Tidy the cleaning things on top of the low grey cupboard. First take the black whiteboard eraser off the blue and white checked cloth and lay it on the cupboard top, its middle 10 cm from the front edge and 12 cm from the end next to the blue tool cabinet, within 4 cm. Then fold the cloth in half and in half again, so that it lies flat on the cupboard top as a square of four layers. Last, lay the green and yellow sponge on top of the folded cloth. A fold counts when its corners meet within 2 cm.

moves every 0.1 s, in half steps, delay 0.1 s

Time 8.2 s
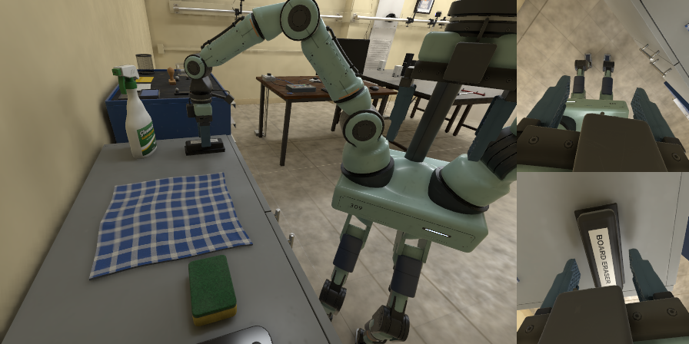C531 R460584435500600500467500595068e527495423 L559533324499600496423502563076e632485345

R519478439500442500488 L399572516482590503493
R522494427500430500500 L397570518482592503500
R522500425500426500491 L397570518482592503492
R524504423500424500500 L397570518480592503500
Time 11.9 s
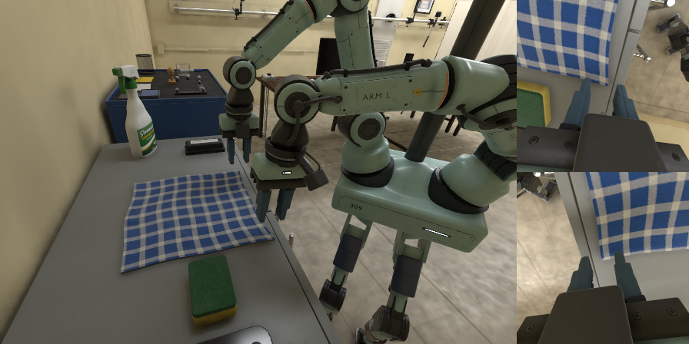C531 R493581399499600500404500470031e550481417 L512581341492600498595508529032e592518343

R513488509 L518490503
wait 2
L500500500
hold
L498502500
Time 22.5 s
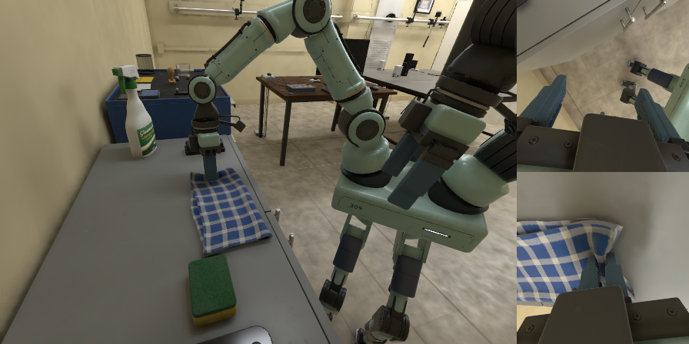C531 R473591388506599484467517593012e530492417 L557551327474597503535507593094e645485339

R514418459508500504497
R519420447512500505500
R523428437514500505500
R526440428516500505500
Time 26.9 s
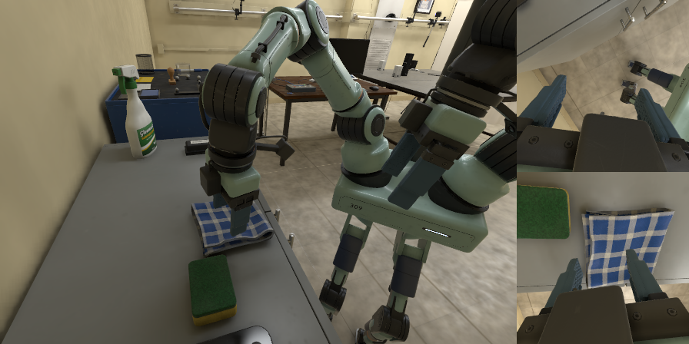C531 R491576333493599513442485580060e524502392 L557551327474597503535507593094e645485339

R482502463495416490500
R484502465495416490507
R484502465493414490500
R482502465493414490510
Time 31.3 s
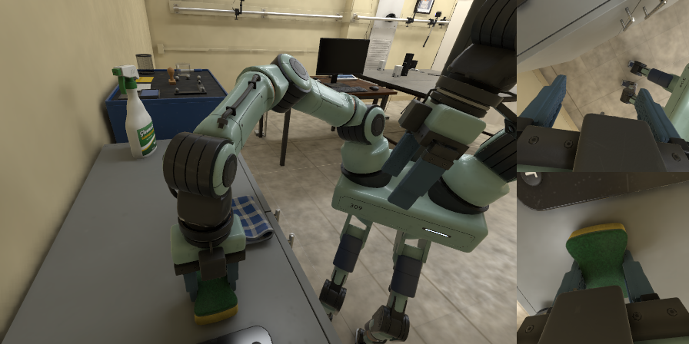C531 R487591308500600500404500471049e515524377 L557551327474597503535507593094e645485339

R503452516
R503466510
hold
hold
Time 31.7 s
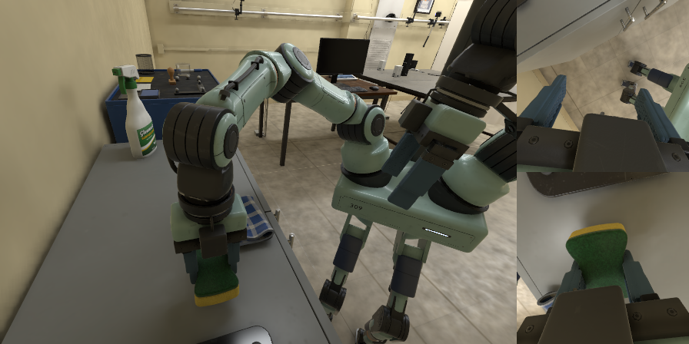C531 R487583311500600500404500471049e516519380 L557551327474597503535507593094e645485339

hold
R501494516
R502488534
R506478566
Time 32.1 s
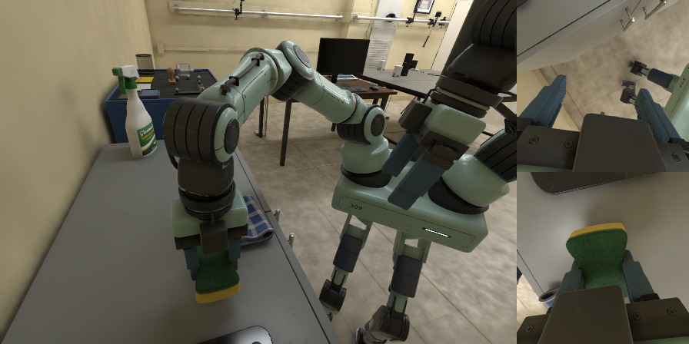C531 R487582312500600500404500471049e517519380 L557551327474597503535507593094e645485339

R509478592
R512484613
R515496621
R515506619e533436588
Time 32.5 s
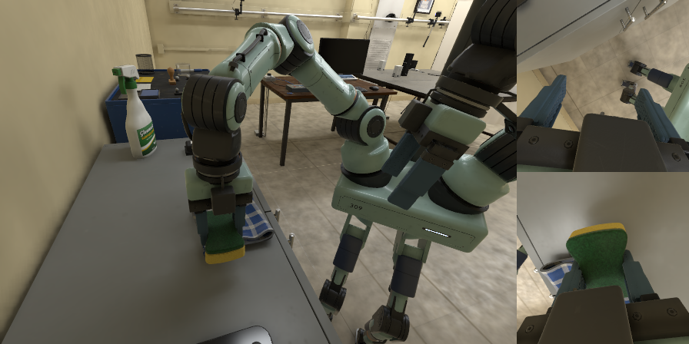C531 R489579328500600500404499471049e518508393 L557551327474597503535507593094e645485339

R512514608
R508524580
R505534552
R503534524
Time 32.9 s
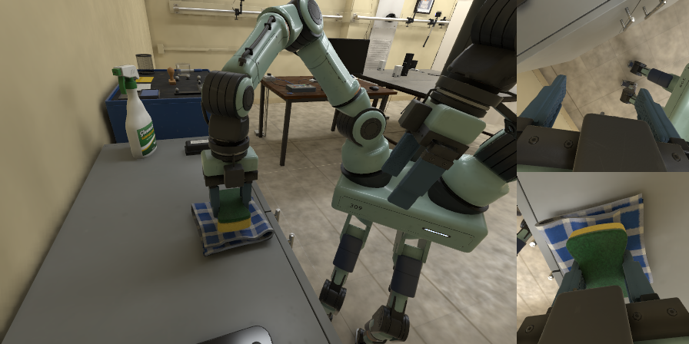C531 R491582345500600499404499471049e524498407 L557551327474597503535507593094e645486339

R501528510
R500516500
hold
hold
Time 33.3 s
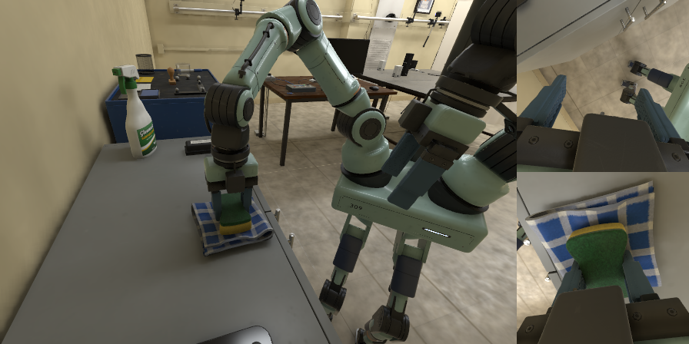C531 R491587347500600500404500471049e524498408 L557551327474597503535507593094e645485339

R500500500
hold
R500500500500500500535
hold
R500500500
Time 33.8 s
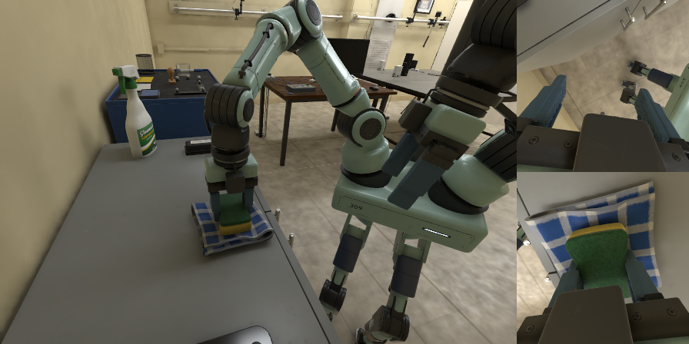C531 R491587347500600500404500471070e524498408 L557551327474597503535507593094e645485339

hold
R500496500
R500480500
R502458502
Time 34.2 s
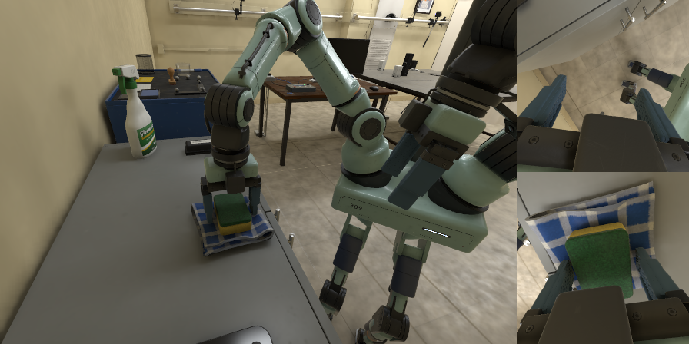C531 R491586347500600500404500471084e524498408 L557551327474597503535507593094e645485339

R515428511
R529406522500500500510
R552398541
R565406552
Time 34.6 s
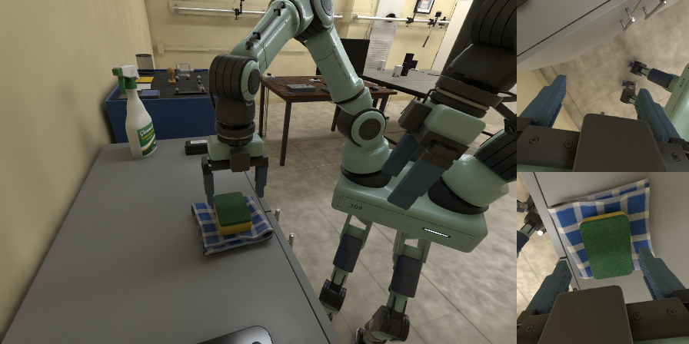C531 R494574350500600500404500471094e530493410 L557551327474597503535507593094e645485339

R563428549
R548448537
R527472521
hold
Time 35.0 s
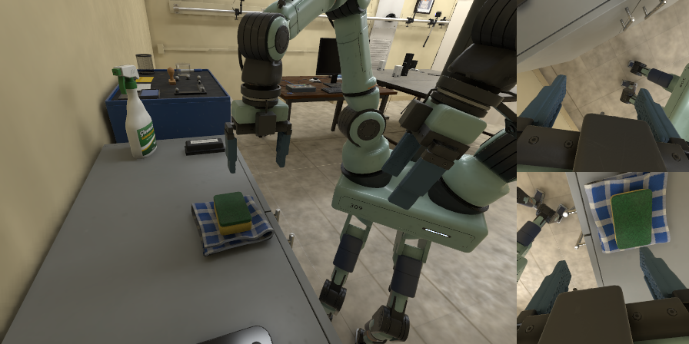C531 R504561357499600500404499471094e549482413 L557551327474597503535507593094e645485339

hold
hold
hold
R500500500
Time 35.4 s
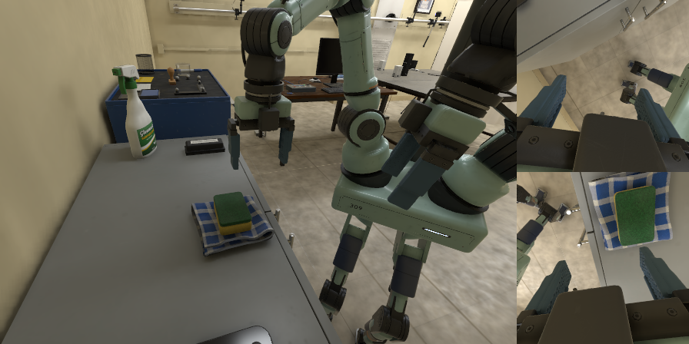C531 R505560358500600500404500471094e552481413 L557551327474597503535507593094e645485339

hold
hold
hold
hold
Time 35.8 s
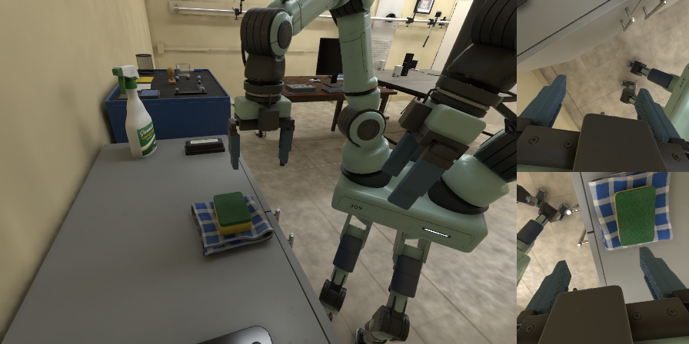C531 R505560358500600500404500471094e552481413 L557551327474597503535507593094e645485339

hold
hold
hold
hold
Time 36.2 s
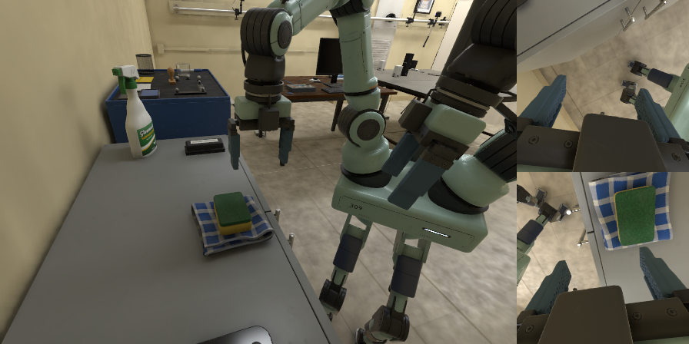C531 R505560358500600500404500471094e552481413 L557551327474597503535507593094e645485339

done
